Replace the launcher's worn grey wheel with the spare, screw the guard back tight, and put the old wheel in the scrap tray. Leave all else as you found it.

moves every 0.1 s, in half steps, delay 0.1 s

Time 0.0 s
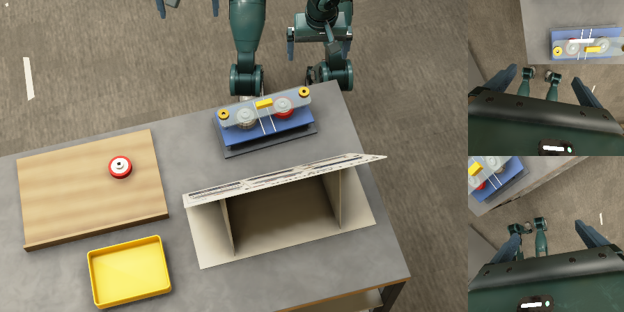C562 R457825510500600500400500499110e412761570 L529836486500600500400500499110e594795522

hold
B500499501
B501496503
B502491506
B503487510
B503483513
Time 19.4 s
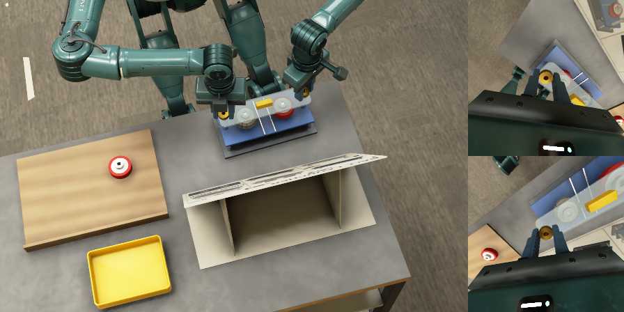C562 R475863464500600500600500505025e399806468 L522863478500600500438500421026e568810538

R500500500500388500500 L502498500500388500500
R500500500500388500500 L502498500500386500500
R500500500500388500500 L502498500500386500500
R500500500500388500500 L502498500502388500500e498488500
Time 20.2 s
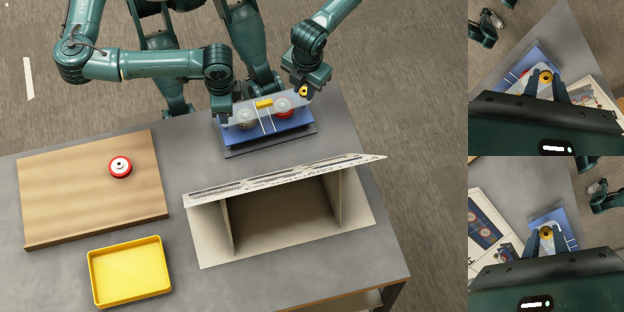C562 R474863464500600500496500600025e399808468 L522863478500600500578500438026e568807538

R500500500500388500500 L500498500500388500500
R500500500500388500500 L500498500500388500500
R500500500500386500500 L500498500500386500500
R500500500500386500500e502500500 L500498500500386500500
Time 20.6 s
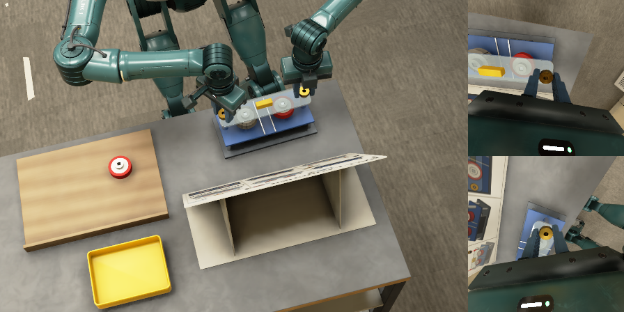C562 R474863464500600500417500556025e399809468 L522863478500600500596500526026e568807538

R500500500500386500500 L500498500500386500500
R500500500500386500500 L500498500502386500500
R500500500500386500500 L500498500502386500500e498488500
R500500500500388500500 L500498500500388500500
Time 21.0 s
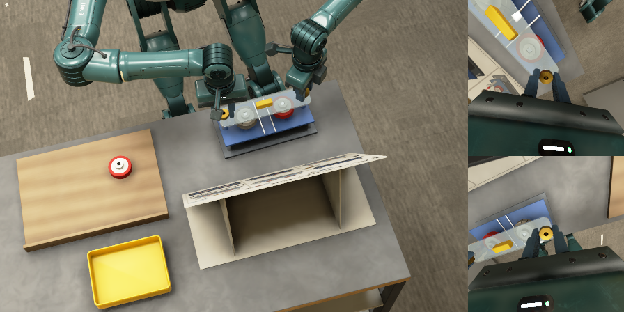C562 R475862464500600500403500475025e399810468 L522862478499600500545500590026e568807538

R500500500500388500500 L500498500500388498500
R500500500500392500500e500500500 L500498500500392500500
R500500500500416500500 L500498500500416500500
R500500500500446500514 L500498500500446500514
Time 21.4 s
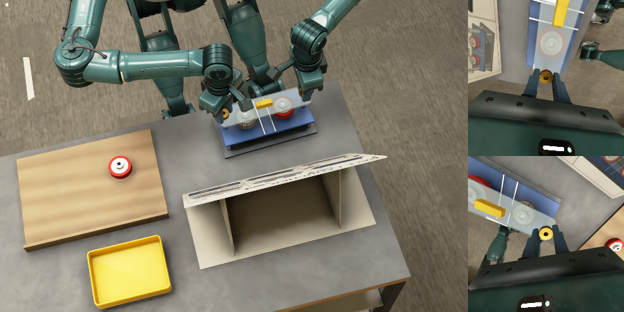C562 R475862464500600500443500418025e399810468 L522862478500600500475500597026e568805538

R500500500500474500509 L500498500500474500508
hold
hold
hold
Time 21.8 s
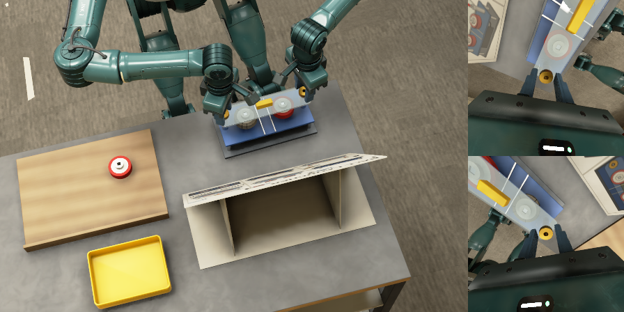C562 R475862464500600500466500406034e399810468 L523862478500600500451500587034e568804538

hold
R500500500500544500500 L500500500500544500500
R500500500500588500500 L500500500500588500500
R500500500500608500500 L500502500500608500500
R500500500500608500500e502494500 L500502500500608500500
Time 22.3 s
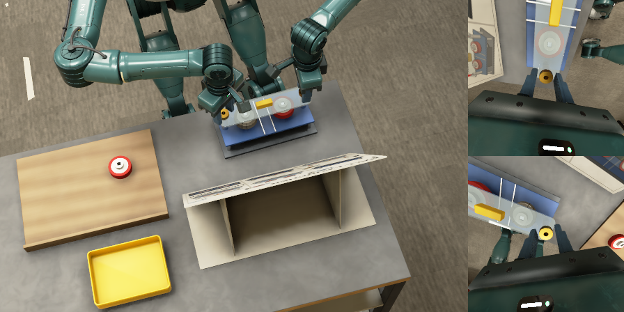C562 R475862464500600500431500428034e399810468 L522862478500600500491500600034e568805538

R500500500500608500500 L500502500500608500500
R500500500500606500500 L500500500500606500500
R500500500500608500500 L500500500500608500500e500498500
R500500500500608500500 L500500500500608500500
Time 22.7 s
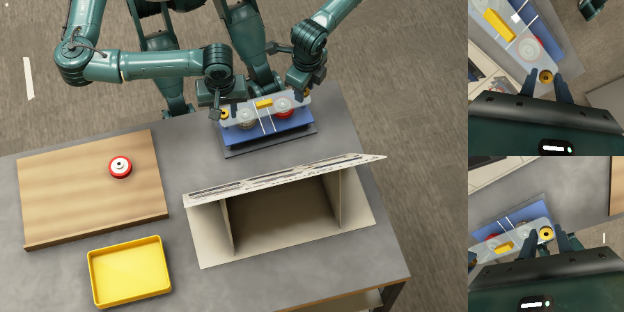C562 R475863464500600500400500499034e400810468 L522862478500600500565500576034e568807538

R500500500500608500500 L500500500498608500500
R500500500500606498500e496490501 L500500500500606500500
R500500500500608498500 L500500500500608500500
R500498500500608500500 L500500500500608500500
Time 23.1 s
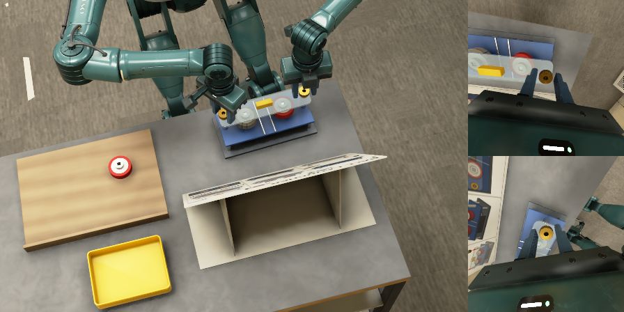C562 R474863464501600500430501571034e399808468 L522863478500600500600500506034e568807538

R500500500500608500500 L500500500500608500500e500496500
R500500500500608500500 L500500500500608500500
R498500500500608500500 L500498500500608500500
R500500500500610500500 L500500500500608500500
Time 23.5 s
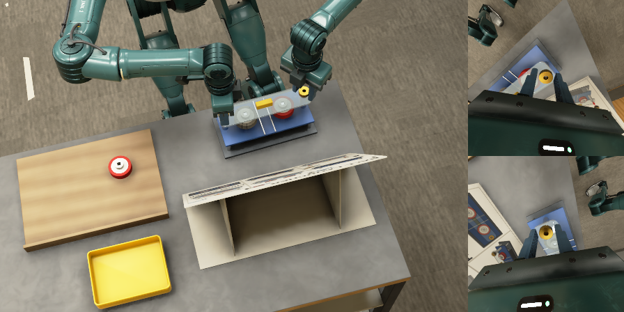C562 R474862464500600499491501600034e399807468 L522862478500600500581500441034e568807538

R500500500500608500500 L500500500500608502500
R500500500500608500500 L500500500500608500500
R500500500500608500500 L500500500500610500500
R502500500500608498500 L500500500500608500500
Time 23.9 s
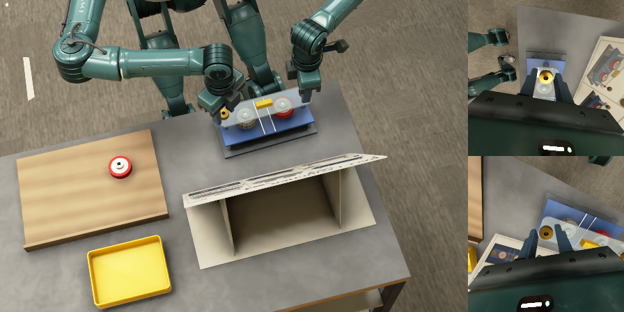C562 R474862464500600500573501569034e399807468 L523862478500600500505500400034e568809538

R502500500500608498500 L500500500500608500500
R500500500500606500500e498488502 L500500500500606500500
R500500500500608500500 L500500500500608500500e500498500
R500500500500608500500 L502500500500608500500
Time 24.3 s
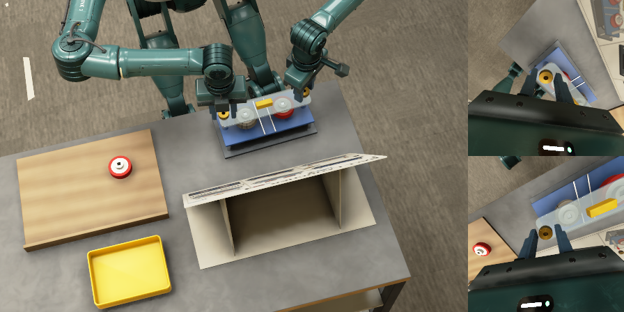C562 R475863464500600500600500506034e399806468 L523862478500600500439500421034e568810538

R500500500500608500500 L502500500500608500500
R500500500502608500500 L500502500500608500500
R500500500502608500500 L500500500500608500500
R500500500500600500486 L500498500500600500487
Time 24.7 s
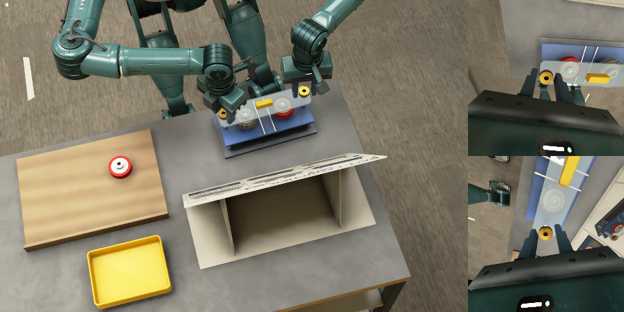C562 R475862464500600500567500426034e400804468 L523862478500600500400500498034e568810538

R500500500500564500500 L500498500500564500500
R500500500500524500500 L500500500500524500500
hold
hold
